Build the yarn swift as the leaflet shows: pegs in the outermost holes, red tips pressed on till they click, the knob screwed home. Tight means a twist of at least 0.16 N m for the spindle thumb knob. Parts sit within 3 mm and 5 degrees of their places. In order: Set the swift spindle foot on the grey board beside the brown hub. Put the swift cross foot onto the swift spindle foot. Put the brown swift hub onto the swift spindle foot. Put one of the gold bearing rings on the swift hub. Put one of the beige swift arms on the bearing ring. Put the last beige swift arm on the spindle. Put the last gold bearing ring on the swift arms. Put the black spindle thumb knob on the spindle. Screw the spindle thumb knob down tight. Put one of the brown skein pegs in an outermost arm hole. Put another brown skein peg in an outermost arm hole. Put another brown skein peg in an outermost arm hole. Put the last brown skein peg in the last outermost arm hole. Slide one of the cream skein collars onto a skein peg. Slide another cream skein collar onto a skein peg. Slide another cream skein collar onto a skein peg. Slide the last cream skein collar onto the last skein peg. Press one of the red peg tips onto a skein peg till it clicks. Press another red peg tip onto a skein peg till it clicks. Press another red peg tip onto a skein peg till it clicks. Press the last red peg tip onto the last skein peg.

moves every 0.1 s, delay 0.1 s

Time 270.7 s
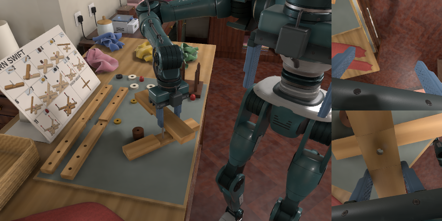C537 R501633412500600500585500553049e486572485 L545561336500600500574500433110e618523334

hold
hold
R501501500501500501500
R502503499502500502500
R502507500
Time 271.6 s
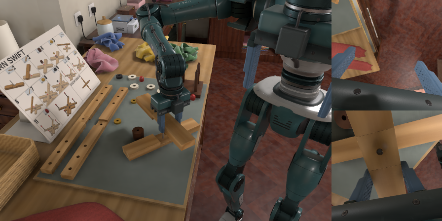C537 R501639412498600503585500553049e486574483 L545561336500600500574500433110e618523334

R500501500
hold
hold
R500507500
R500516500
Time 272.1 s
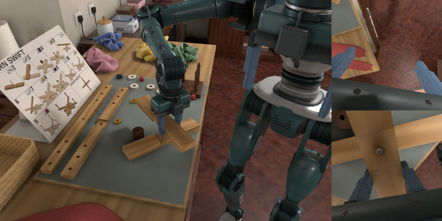C537 R501640412498600503585501553049e486575483 L545561336500600500574500433110e618523334

R500522500
R500523500
R500523500
R500521500
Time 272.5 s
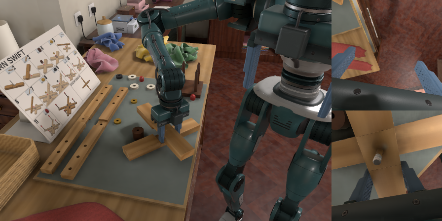C537 R501650412498600503585500553049e487578482 L545561336500600500574500433110e618523334

R500516500
R500510500500500500500
R500504500
hold
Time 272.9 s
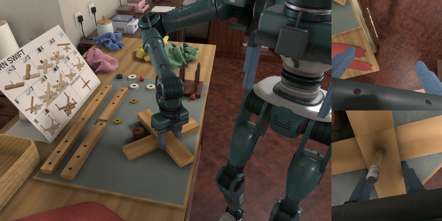C537 R501656412498600503585501553049e488581481 L545561336500600500574500433110e618523334

hold
R500503500
R500505500
R500508500
R500510500500500499515
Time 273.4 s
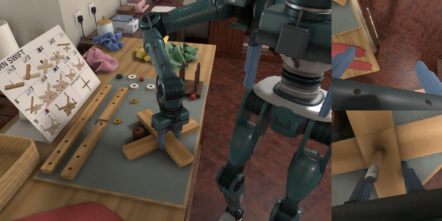C537 R501656412496600503585502553049e488581481 L546560336500600500574500432110e618523334

hold
R500507500
hold
hold
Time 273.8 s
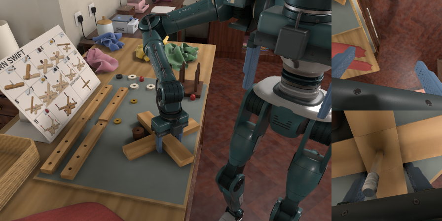C537 R501659412497600503585501553064e488582481 L545561335500600500574500433110e618523334

hold
hold
R500491500
R499479501500499500500
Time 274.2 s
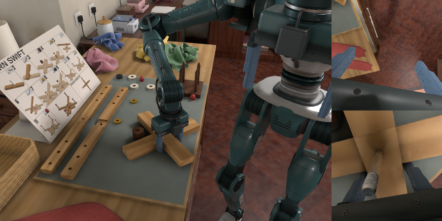C537 R501658412498600503585500553064e488582481 L545561336500600500574500433110e618523334

R496464502501496501500e495482504
R492453505503493502487e494476504
R485449509505488503500
R479453512507483505500
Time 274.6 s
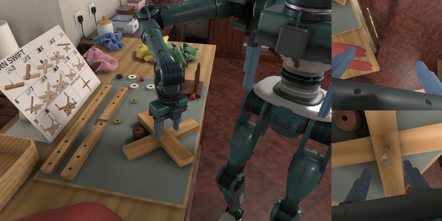C537 R499642413495600505581501559056e486576483 L545560336500600500574500432110e618523334

R471472515508477508500
R465495517509472510500
R461520518508470511500
R461534517507470512500
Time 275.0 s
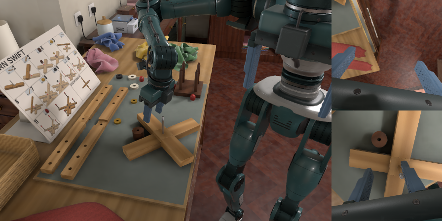C537 R486633420480597512554501584051e486569486 L545561336500600500574500433110e618523334

R468536514505475511500
R477530509503481509500
R488517504501490505500
hold
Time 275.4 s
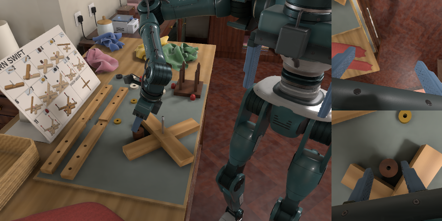C537 R473647425463593510524499597051e487571491 L545561336500600500574500433110e618523334

R500501500
hold
hold
hold
R500508501500499500500
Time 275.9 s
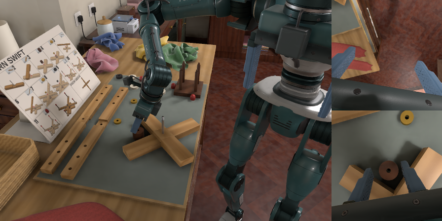C537 R473647425463592509523500597051e487572491 L545561336500600500574500433110e618523334

R500517502
R500521502
R500518500
R500511500
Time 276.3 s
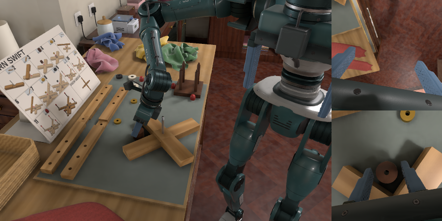C537 R473653426463592509522500598051e487574490 L545561336500600500574500433110e618523334

hold
hold
R500500500500500500460
R500500500500500500460
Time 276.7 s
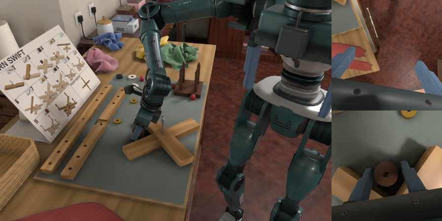C537 R473656426463592509522500598051e487575490 L545561336500600500574500433110e618523334

R500500500500500500460
R500500500500500500460
R500500500500500500490
R500500500500500500490
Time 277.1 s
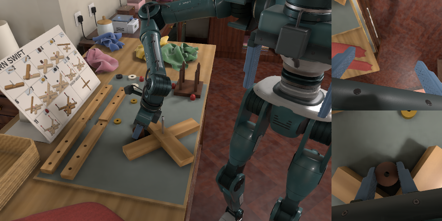C537 R473656426463592509522500598036e487575490 L545561336500600500574500433110e618523334

R500500500500500500490
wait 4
R501491500e498492501
R502481500e498490503
R506469499e498487505
R512460498e499488504
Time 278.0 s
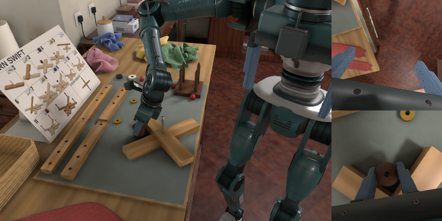C537 R474650426463592509522500598036e487573491 L545561336500600500574500433110e618523334

R521453495e498487501
R529454494500499500500
R534462493501498500500
R535474492
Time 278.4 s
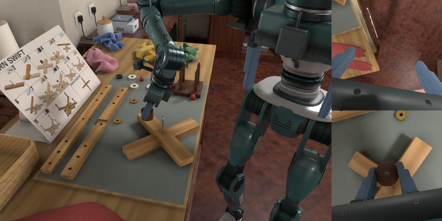C537 R484631424462592508521501598036e486567491 L545561336500600500574500433110e618523334

R529490493
R520502495500499500500
R510505498
hold
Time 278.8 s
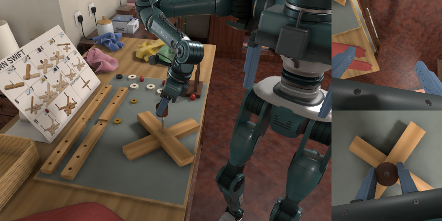C537 R494628421462592508520500598036e485568485 L545561336500600500574500433110e618523334

hold
hold
R500502499
R500505498
R500508498
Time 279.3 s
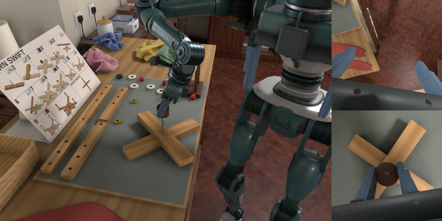C537 R495628421462592508520500598036e485568485 L545561336500600500574500433110e618523334

R500511499
R500513500
R500512500
R500507500
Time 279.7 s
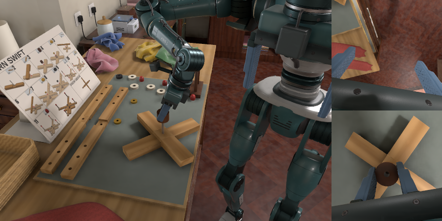C537 R495633420462592508520500598036e485570484 L545561336500600500574500433110e618523334

R500503500
hold
hold
R500507500
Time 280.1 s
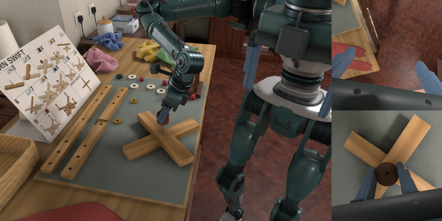C537 R495635420462592508520500598036e485571484 L545561336500600500574500433110e618523334

R500515500
R500520499
R500522500
R500522500
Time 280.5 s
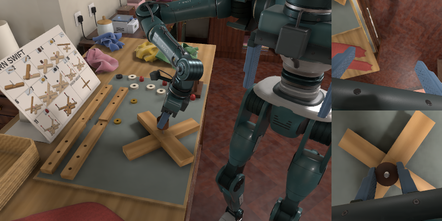C537 R494641420462592508520500598036e486573483 L545561336500600500574500433110e618523334

R500521500
R500516500
R500511500500500500518
R500511500
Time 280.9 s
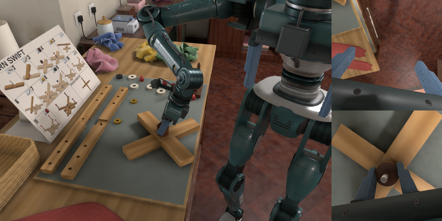C537 R495647420461592507520501598036e487576482 L546560336500600500574500432110e618523334

hold
hold
R500501500
hold
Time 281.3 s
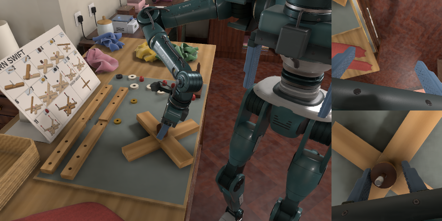C537 R494650420462592508519500598054e487577482 L546561336500600500574500433110e618523334

hold
R500492500
R500482501e498490502
R498468503e497483506
R496459509500500500496e497478515
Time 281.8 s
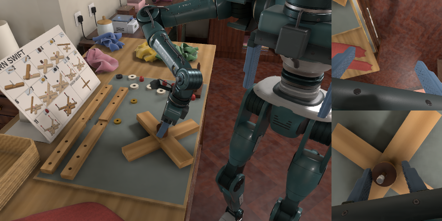C537 R494646420462592508519500598054e486575482 L545561336500600500574500432110e618523334

R490463519e500479528
R484474530
R479493540500501500500
R476509547
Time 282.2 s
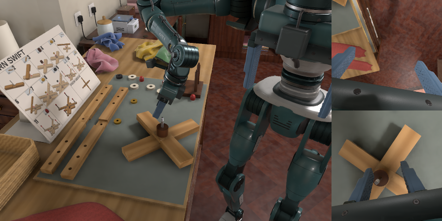C537 R490632428462592507519500598050e487567494 L545561336500600500574500433110e618523334

R474518550
R473519550500501500500
R473520550
R474520550500501499500
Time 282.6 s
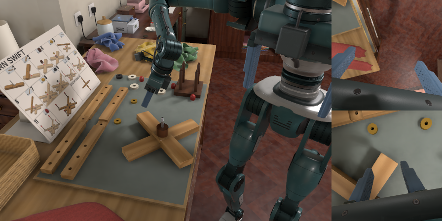C537 R480637449462592508521500598050e495563516 L545561336500600500574500433110e618523334

R474520550
R475519548500501500500
R479516541
R483512531
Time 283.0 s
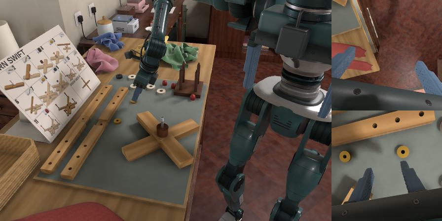C537 R469646471463593508522500598050e505557529 L545561336500600500574500433110e618523334

R490507517500501500500
R497502506
hold
hold
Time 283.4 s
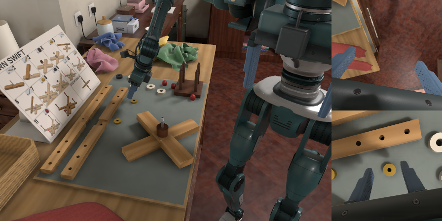C537 R464649479463593509523500597050e508555531 L545561336500600500574500433110e618523334

R501506501500500501500
R501512502
R501515501
R500515500
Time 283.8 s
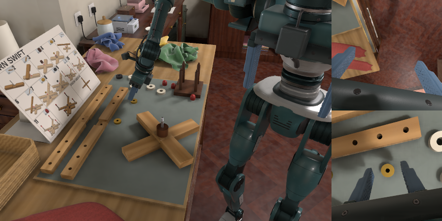C537 R464652480462592509523500597050e507556531 L545561336500600500574500433110e618523334

R500514500
R500512500
hold
R500502501501500500500
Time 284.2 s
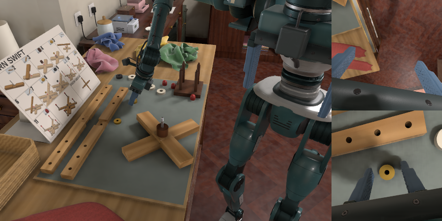C537 R465658480463592509522500597050e505558528 L545561336500600500574500433110e618523334

hold
R500500500500500500460
R500500500500500500460
R500500500500500500460
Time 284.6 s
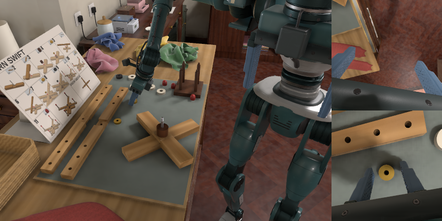C537 R465658480462592509522499597044e505558528 L545561336500600500574500433110e618523334

R500500500500500500461
hold
hold
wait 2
R502493497
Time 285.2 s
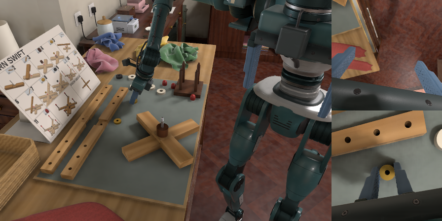C537 R465658480462592509522499597027e505558528 L545561336500600500574500433110e618523334

R504484492
R510477480
R517475468500499500500
R523474455
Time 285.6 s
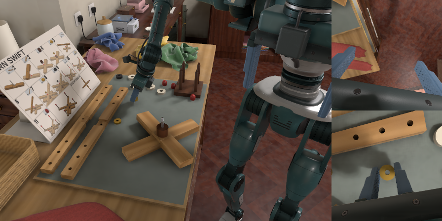C537 R467652476463592509523499597027e505557529 L545561336500600500574500433110e618523334

R527474449
R528474447500499500500
R528474447e474510461
R527475447e474510452
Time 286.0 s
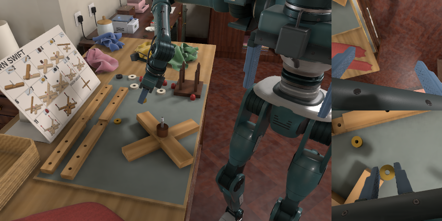C537 R477641455462592508521500598027e498562520 L545561336500600500574500433110e618523334

R526475447500499500500e476509447
R527480449e480509443
R524484453500499500500
R519495465
